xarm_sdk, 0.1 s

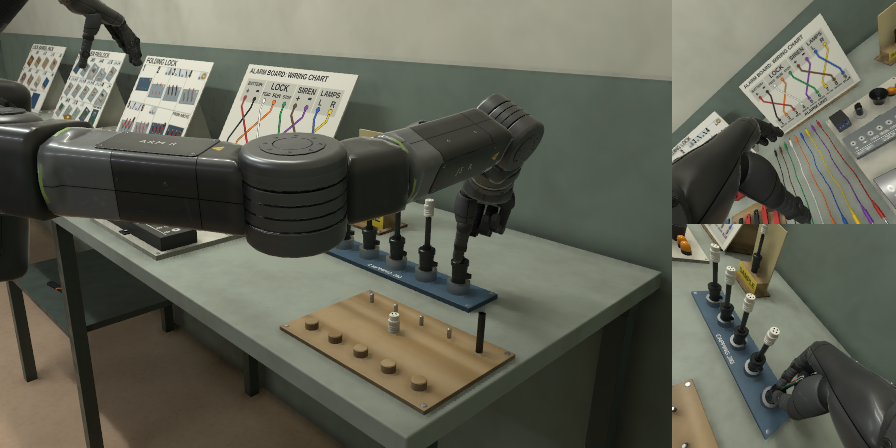R 585 -434 871, -11 13 -99, 85 52 -3, 0, tips 16 37 124, 16 55 125, 6 44 69, -10 41 60, -21 40 55. L 438 362 1104, 0 0 -100, -100 0 0, 96, tips 15 12 123, 21 -106 124, 4 -106 125, -13 -107 122, -28 -104 102. Base. Camera -113 -926 1197, 64 70 -32, 74 -68 0
right.set_servo_cartesian([584.5, -434.5, 871.3, -178.2, -9.6, 121.3])
right.set_gripper_position(0)
right.move_thumb(15.5, 37.0, 124.1)
right.move_index(16.5, 54.8, 124.6)
right.move_middle(6.3, 44.0, 68.5)
right.move_ring(-9.5, 40.8, 60.5)
right.move_little(-21.2, 40.2, 55.3)
left.set_servo_cartesian([438.2, 362.1, 1103.8, 179.9, 0.0, -90.0])
left.set_gripper_position(850)
left.move_thumb(15.0, 12.0, 123.1)
left.move_index(21.1, -105.7, 124.2)
left.move_middle(4.0, -106.2, 125.3)
left.move_ring(-12.6, -106.9, 121.5)
left.move_little(-28.1, -104.4, 102.2)
base.move(0.0, 0.0, 0.0)

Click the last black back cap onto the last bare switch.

right.set_servo_cartesian([583.0, -436.5, 862.5, -177.6, -9.6, 121.2])
right.move_thumb(15.2, 38.8, 123.5)
right.move_index(16.2, 53.0, 124.5)
right.move_middle(6.4, 44.0, 67.5)
right.move_ring(-10.6, 42.0, 59.4)
right.move_little(-21.1, 40.5, 54.4)
left.set_servo_cartesian([438.1, 362.1, 1104.1, 179.9, 0.0, -90.0])
base.move(0.0, 0.1, 0.0)
